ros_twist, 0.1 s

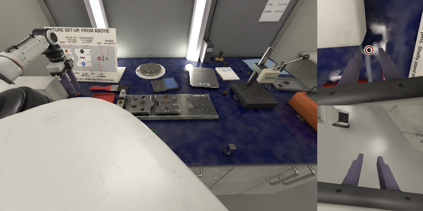R 349 -236 179, 0 0 -100, 100 2 0, 35. L 111 779 44, 0 0 -100, 55 84 0, 42. Base. Head 52 46. Camera 120 63 486, 43 55 -72, 78 -62 0

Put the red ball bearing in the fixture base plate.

right_twist: {linear: {x: 0.000, y: 0.000, z: 0.000}, angular: {x: 0.00, y: 0.00, z: 0.00}}
right_gripper: {position: 0.035}
left_twist: {linear: {x: 0.001, y: 0.001, z: -0.020}, angular: {x: 0.00, y: 0.00, z: 0.00}}
left_gripper: {position: 0.042}
cmd_vel: {linear: {x: 0.000, y: 0.000}, angular: {z: 0.00}}
head: {pan: 0.00, tilt: 0.00}
